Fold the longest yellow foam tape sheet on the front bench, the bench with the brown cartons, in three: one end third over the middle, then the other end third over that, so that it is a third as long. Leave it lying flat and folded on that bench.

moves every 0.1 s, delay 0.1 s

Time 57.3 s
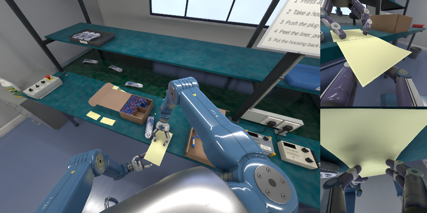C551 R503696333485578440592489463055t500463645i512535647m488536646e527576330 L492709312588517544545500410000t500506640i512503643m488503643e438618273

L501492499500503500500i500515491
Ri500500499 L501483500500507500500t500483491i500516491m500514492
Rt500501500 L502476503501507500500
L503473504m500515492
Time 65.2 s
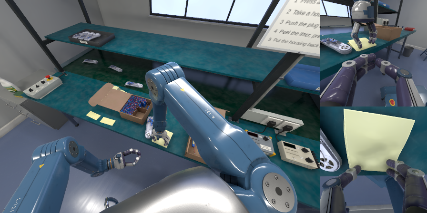C550 R503695334502600494596497472057t500463645i512537647m488538645e508557319 L469692310591518537538501407000t500508642i512499645m488499645e420600277

Rm500499502 Lt500479487i500518489m500518489
Rt500498501m500498502 Lt500486492i500512493m500512493
R500507493 Lt500494497i500506497m500506497
Rm500498502 Lt500499500i500501500m500501500
Rm500498503 Lt500506502i500496502m500496502
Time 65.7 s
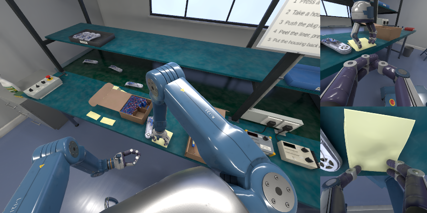C550 R503695334502600494596497472057t500463645i512537647m488538646e508557319 L469692310591518537538501407000t500505641i512501644m488501644e421600277

R500506493t500497502 Lt500507502i500495502m500495502
R500500493 Lt500506502
R500492493m500498502
R500482494499500501500m500498501 Lt500491497i500507497m500507497
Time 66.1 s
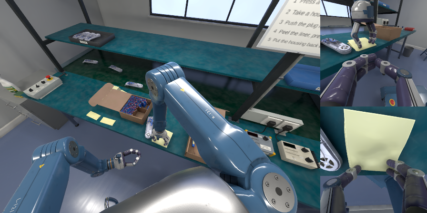C550 R503695333502600494596496472058t500462646i512537647m488537647e508556318 L469692309591518537538501407000t500511643i512497646m488497646e420600277

R499473495499500502500t500500499m500499500 Lt500480490i500516492m500516492
R499479494t500501499m500501499 Lt500476486i500520489m500520489
R499491494t500502499 Lt500482490i500515492m500515492
Lt500490494i500509495m500509495
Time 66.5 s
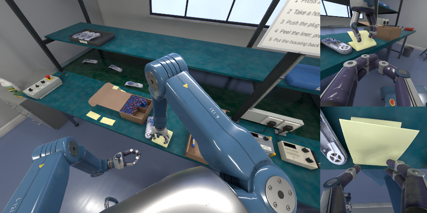C551 R503687333501600493596497472058t500461646i512537647m488535648e509548316 L469691309591518537538500407000t500505641i512501644m488501644e421600277

Rm500501499 Lt500497498i500503498m500503498
Lt500503501i500498501m500498501
Lt500507502i500495502m500495502
Lt500506502
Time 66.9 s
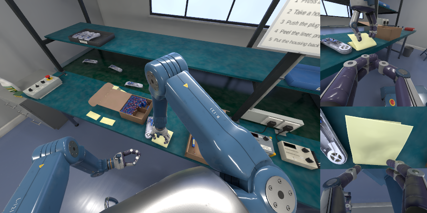C551 R503687333501600492596497472058t500462646i512537647m488537647e509548315 L469692309591518537538500407000t500507642i512500645m488500645e421600276

hold
Lt500496499i500503499m500503499
Lt500484493i500512494m500512494
Lt500475486i500520488m500520488
